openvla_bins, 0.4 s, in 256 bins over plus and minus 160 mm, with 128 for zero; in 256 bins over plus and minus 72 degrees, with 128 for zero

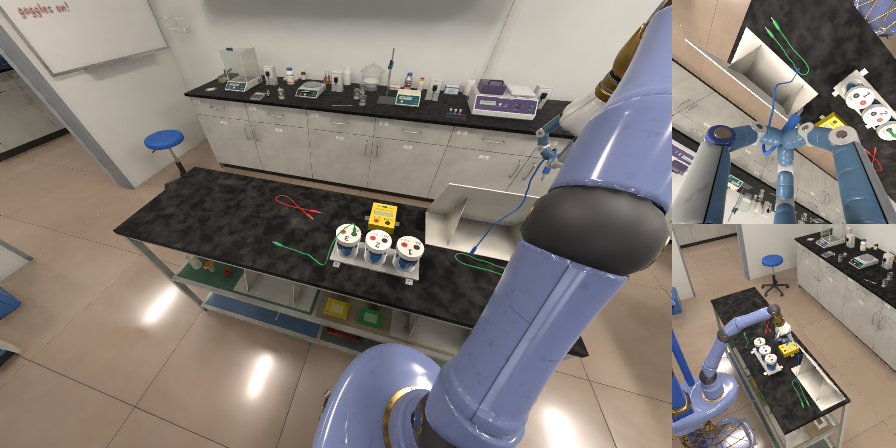R 472 -139 491, 14 46 87, -99 -1 16, 1, tips 0 -10 133, 5 3 130, -7 6 133. Base. Head 15 47. Camera 702, 0 -68 -73

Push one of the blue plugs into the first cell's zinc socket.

128 128 128 128 128 128 0 128 128 128 128 128 128 128 128 128 128 128 128 128 128
